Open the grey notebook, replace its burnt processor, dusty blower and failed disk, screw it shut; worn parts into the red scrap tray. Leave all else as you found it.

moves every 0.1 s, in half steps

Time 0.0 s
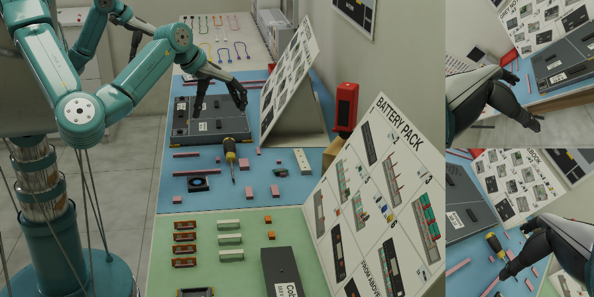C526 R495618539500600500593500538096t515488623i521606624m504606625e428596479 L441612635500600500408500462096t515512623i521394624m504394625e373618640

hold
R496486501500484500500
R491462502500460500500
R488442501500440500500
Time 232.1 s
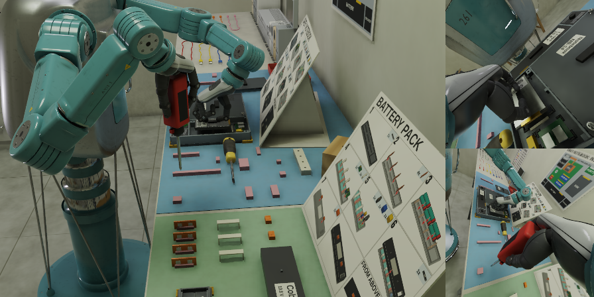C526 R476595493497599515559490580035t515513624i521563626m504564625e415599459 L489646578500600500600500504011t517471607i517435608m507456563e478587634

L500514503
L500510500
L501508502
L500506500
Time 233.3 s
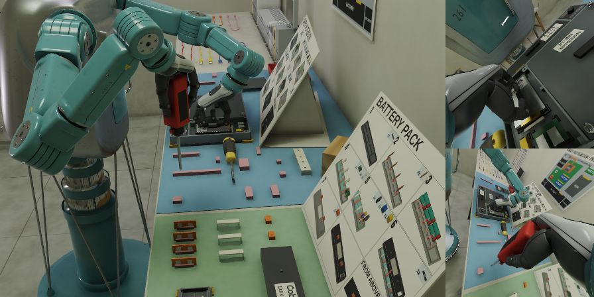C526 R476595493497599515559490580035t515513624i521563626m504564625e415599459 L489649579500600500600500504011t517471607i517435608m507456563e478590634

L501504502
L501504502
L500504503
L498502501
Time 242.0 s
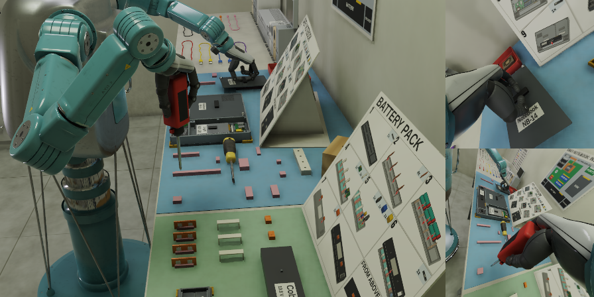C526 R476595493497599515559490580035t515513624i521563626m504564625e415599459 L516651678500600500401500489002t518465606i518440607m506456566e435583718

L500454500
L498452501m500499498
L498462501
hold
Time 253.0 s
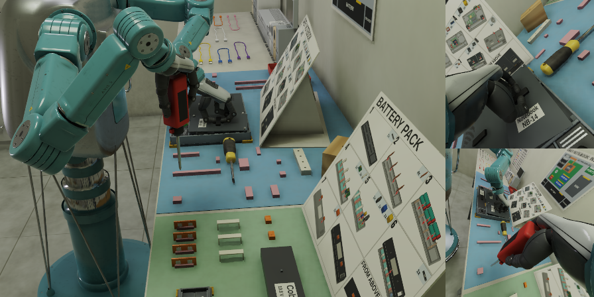C526 R476595493497599515559490580035t516513624i521563626m505563625e415599459 L494646578501600500400501503003t517466606i518441607m506455563e481579649

L500500500497482500500
L500502500497486500500
L498506501
L498506501
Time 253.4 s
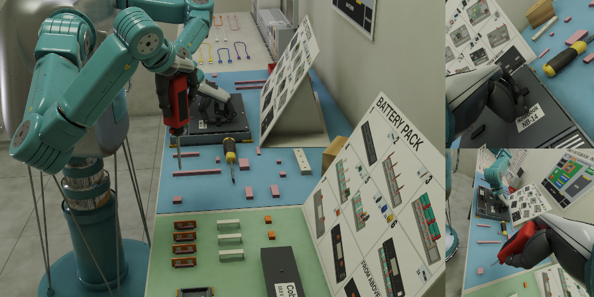C526 R476595493497599515559490580035t516513624i521563626m505563625e415599459 L494647578501600498400501495003t517466606i518441607m506455563e481581648

L498506501
L500504500
L500504500
L500504500
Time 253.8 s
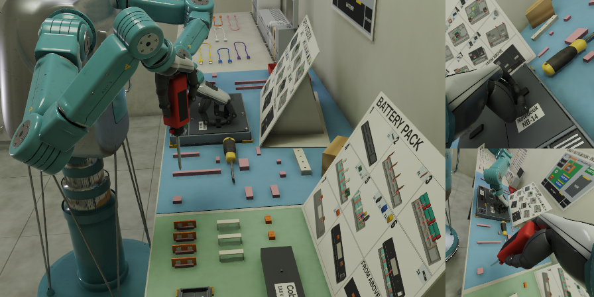C526 R476595493497599515559490580035t516513624i521563626m505563625e415599459 L494648578501600498400501496003t517466606i518441607m506455563e481582648

L500504500
L500504500
L500506500
hold
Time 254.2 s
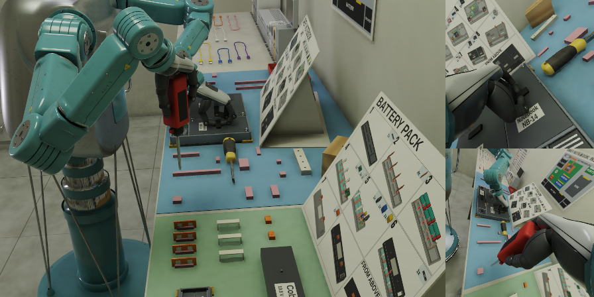C526 R476595493497599515559490580035t516513624i521563626m505563625e415599459 L494648578501600498400501495003t517466606i518441607m506455563e481582648

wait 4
L500500500
hold
hold
hold
Lt500495498i501506497
L500502500t500499500i500501500
Lt500501500i500499500
Lt500502500i500498500
Lt500503501i500497500
Lt500503501
Lt500506501i499495500m500501503
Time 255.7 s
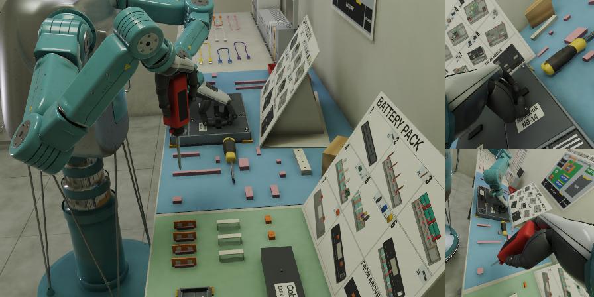C526 R476595493497599515559490580035t516513624i521563626m505563625e415599459 L494648578501600498400501496006t517468606i518438607m506455563e481582648

Lt500507501m500501507
Lt500506501i499497501m500502507
Lt500504501m500500506
L498502501t500503501m500500505
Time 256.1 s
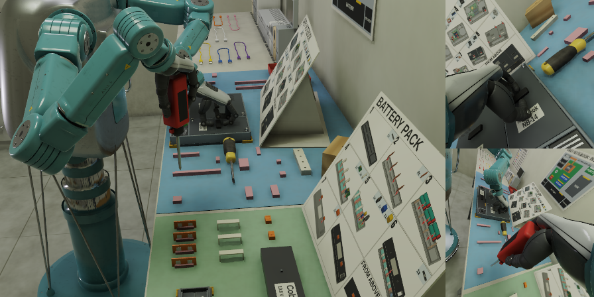C526 R476595493497599515559490580035t516513624i521563626m505563625e415599459 L494648578501600498400501496013t517474606i517434607m506457570e481582648

hold
L498500501
L498490501t499500500i500501500
L498478501t500496499i501504499m500499499
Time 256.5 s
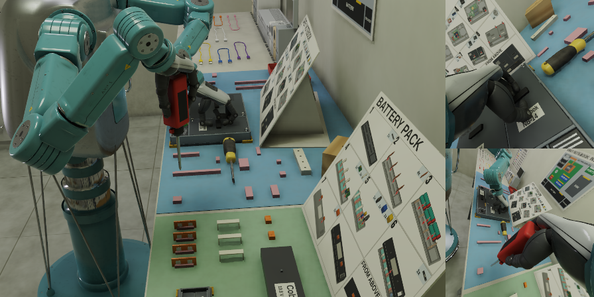C526 R476595493497599515559490580035t516513624i521563626m505563625e415599459 L493648578501600498400501496015t517475606i517434608m506457574e481582648

L501464502504500502500t500492497i501506497m500500497
L502464499t501499500i500498500m500500501
L502478499504500502500m500500502
Lt500503502
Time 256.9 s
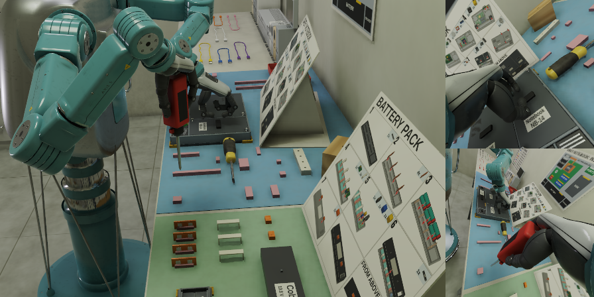C526 R476595493497599515559490580035t516513624i521563626m505563625e415599459 L494641578500600500400500495011t518472606i518435607m506457574e481579648

L500500500500500500500
hold
hold
R520500543500510500500
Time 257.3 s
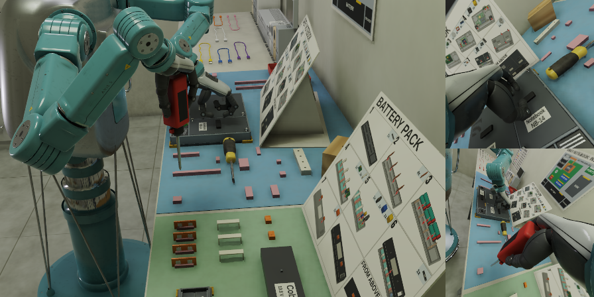C526 R476595494497599515560490580035t516513624i521563625m505563625e415599459 L494641578500600500400500495013t517473607i518433607m506457574e481579648

R539500586499520498500 L498498501497498500500t499503500i499497501
R548500614499528498500 L501484504479496498500t499508500i499492500
R550502620500530497500 L505470506458492497500t498513503i498487503e496504568
R543502608500526497500 L506466508452490496500t497516510i498484511
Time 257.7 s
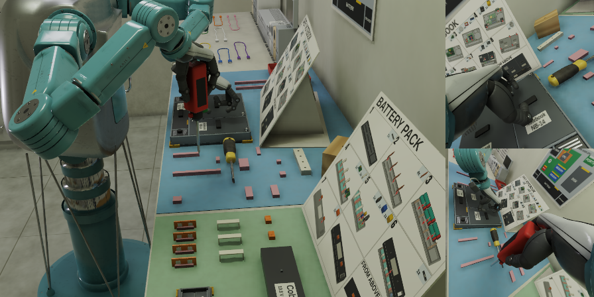C526 R487596516500599514574490567035t516513624i521563626m505563625e419589456 L494637578502598481400500491028t516483609i516423610m506457574e481579655

R533500588500520497500 L503468508458490497500t499515515i499484517
R530500573502518496500e515332496 L502472506462492496500t501517513i500483512
R533500578502522496500e532310523 L505470506458492494500t503513507i500488505
R539500593500524497500e571330552 L505466506451490492500t501509503
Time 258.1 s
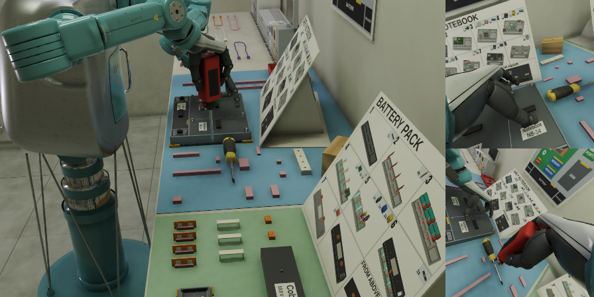C526 R493597530503599513582490557035t516513624i521563626m505563625e423554456 L495631578506590457401500486057t516501624i515403625m506457574e478583668

R544500609502524499500e601358579 L505462506446490491500
R547502622502524499500e618382604 L505458506442488489500t498502500
R545500624502526496500 L504456505436486485500
R537500607502522496500e597452603 L502456506435486484500e450566547
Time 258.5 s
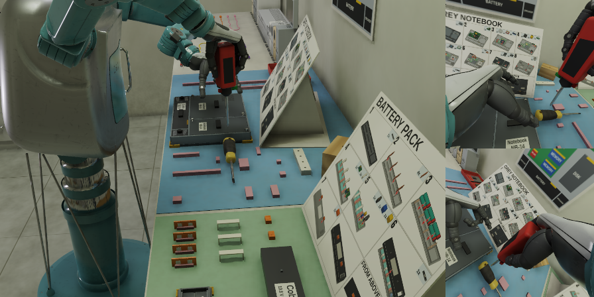C526 R503597556507599511591490539035t516513624i521563626m505563625e446528476 L497620578519559421403500476062t515506624i515401625m506457574e471593681

R527500577503516498500e572490569 L502458503434488482500e441584534
R514500539502510499500e540506533 L502460496437488482500e425608516
R505498514502504499500e514506509 L506468488444488482500e419620488
R501496502e502502499 L514482465462490486500e440604453
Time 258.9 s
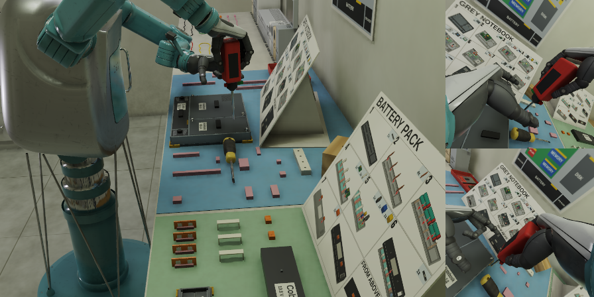C526 R506598564508599511593489534035t516513624i521563626m505563625e456527485 L498611576531519407405500468062t515506624i515401625m506457574e457613684

Re499500498 L520498443478494491500e465582426
L523504438e481558424
L519506448e489538438
L510504470
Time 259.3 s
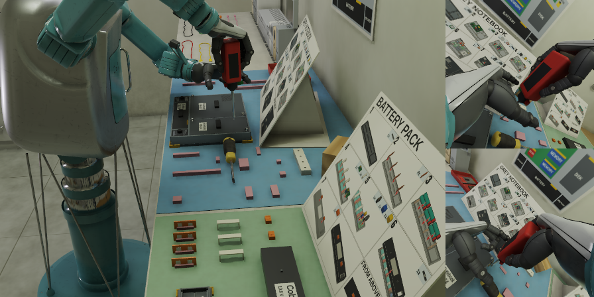C526 R506598564508599512593488534035t516513624i521563626m505563625e456527485 L502611565533513406406500467062t515506624i515401625m506457574e452625670

hold
hold
hold
Re505514494
Re514538482
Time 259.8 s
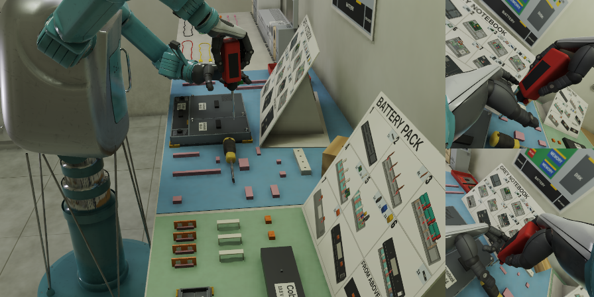C526 R506598564508599512593488534035t516513624i521563626m505563625e457528485 L503611564533513407406500467062t515506624i515401625m506457574e452626669

Re519554476
Re521562474
Re520562480
Re518560484
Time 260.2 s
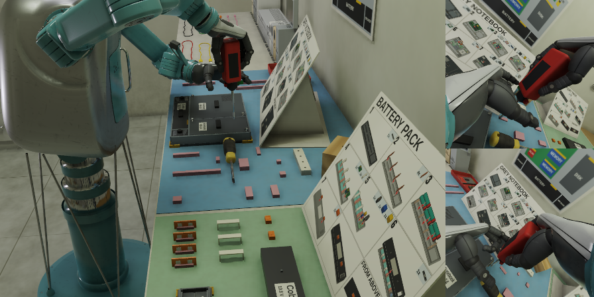C526 R506598564508599512593488534035t516513624i521563626m505563625e461540480 L503611564533513407406500467062t515506624i515401625m506457574e452626669

Re516556488
Re517558492
Re515558494 Le498500501
Re513552498
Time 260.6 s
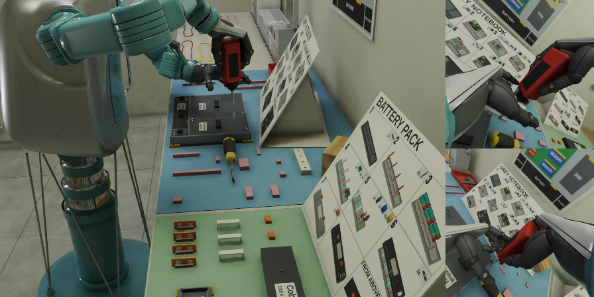C526 R506598564508599512593488534035t516513624i521563626m505563625e464552477 L503611564533513407406500467062t515506624i515401625m506457574e452626669

hold
hold
hold
hold
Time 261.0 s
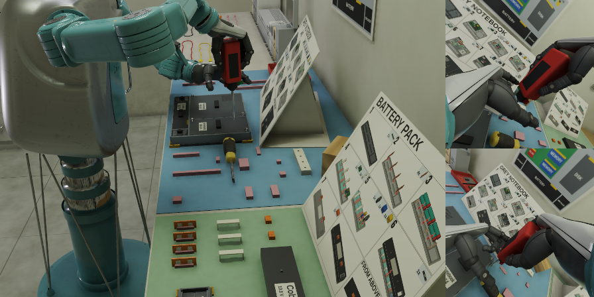C526 R506598564508599512593488534035t516513624i521563626m505563625e465556477 L503611564533513407406500467062t515506624i515401625m506457574e452626669

hold
L489500498
L479498496
L475498494
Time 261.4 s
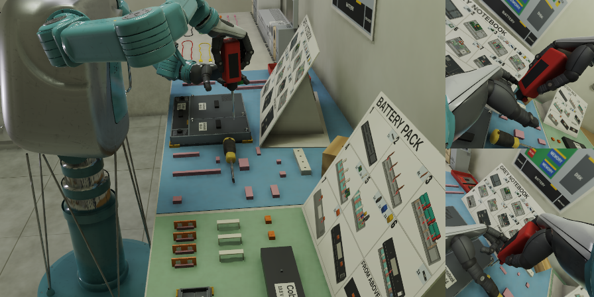C526 R506598564508599512593488534035t516513624i521563626m505563625e465556477 L501611564533513407406500467062t515506624i515401625m506457574e451627668

L477500492
L478500491
L480500493
L489500496
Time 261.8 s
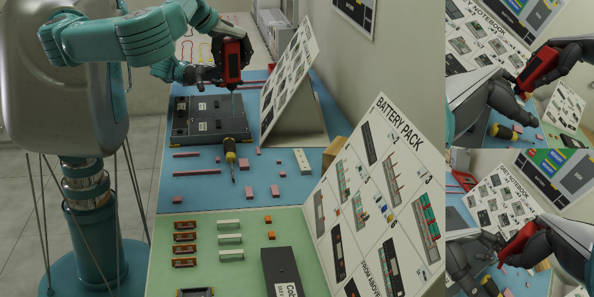C526 R506598564508599512593489534035t516513624i521563625m505563625e465556477 L496611563533513407406500466064t515506624i515398624m506457574e449629666

L497500500i501504502e502496503
L522500513i501506502e510486517
L542498533i501508502e512478536
L524496562i500504501e496476565
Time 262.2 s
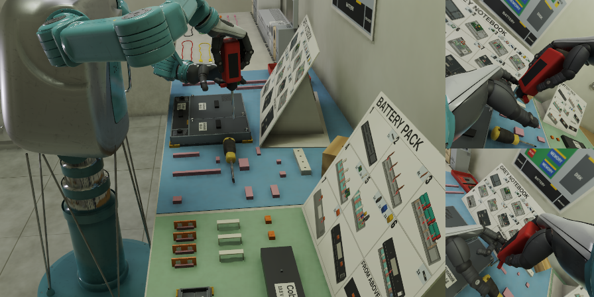C526 R506598564508599512593489534035t516513624i521563625m505563625e465556477 L499611564533513407406500467062t515506624i515401626m506457574e451627670

Re502508499 L490492587503506500500i499499500e480468597
L471492602512522503500e481432634
R498496497500498500500 L471494604525536506500i500498499e487384652
R486492475500490500500e468486471 L473496600534544505500e483350645
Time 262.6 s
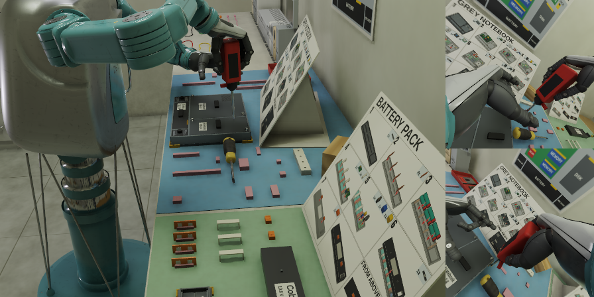C526 R506598564508599512593488534035t516513624i521563625m505563625e465557477 L497610582523519405403500476062t515506624i515401626m506457574e448613695

R470488450500484500500 L473498595538548504500
R463486440500482500500 L476496585535542504500i500497499
R466488448500482500500e426482451 L483494578530530500500e462386559
R471488454500482500500e429480458 L486496571526524498500e460412540
